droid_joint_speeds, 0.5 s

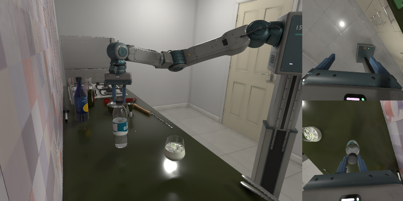R joints 24 67 62 59 -101 132, 465 -789 234, -1 0 -100, 37 -93 -1, 30. L joints -16 145 121 133 -49 23, 451 378 413, 0 0 -100, 0 -100 0, 110. Torso joints 941. Camera 1154 -384 476, -90 -33 -29, -35 94 2

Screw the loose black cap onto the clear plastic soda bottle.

[0.00, 0.02, 0.02, 0.01, -0.02, 0.02, 0.00, 0.01, -0.01, 0.01, -0.01, 0.00, 0.01, 0.00, 0.002]
